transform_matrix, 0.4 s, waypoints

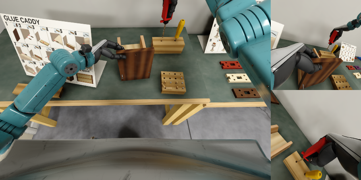R 729 -157 1045, 0 0 -100, 96 29 0, 36, tips 14 22 124, 20 72 125, 5 72 125. L 495 52 994, 7 -89 -46, -99 -9 4, 14, tips 15 -31 124, 21 -60 125, 4 -61 125. Base. Head 0 62. Camera 125 0 1364, 47 0 -88, 0 -100 0
right matrix: -0.286 0.958 0.003 0.729 0.958 0.286 -0.004 -0.157 -0.004 0.002 -1.000 1.045; gripper: 0.036; thumb: 0.014 0.022 0.124; index: 0.020 0.072 0.125; middle: 0.005 0.072 0.125
left matrix: 0.077 -0.995 0.065 0.495 -0.453 -0.093 -0.887 0.052 0.888 0.039 -0.457 0.994; gripper: 0.014; thumb: 0.015 -0.031 0.124; index: 0.021 -0.060 0.125; middle: 0.004 -0.061 0.125
base: 0.000 0.000 0.000
head: 0.000 1.084

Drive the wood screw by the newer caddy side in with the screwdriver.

right matrix: -0.286 0.958 0.003 0.729 0.958 0.286 -0.003 -0.157 -0.004 0.002 -1.000 1.045; gripper: 0.021; thumb: 0.017 0.056 0.111; index: 0.020 0.049 0.118; middle: 0.005 0.059 0.121
left matrix: 0.076 -0.995 0.064 0.494 -0.453 -0.092 -0.887 0.052 0.888 0.039 -0.457 0.994; gripper: 0.029; thumb: 0.015 -0.022 0.124; index: 0.021 -0.070 0.125; middle: 0.004 -0.072 0.125
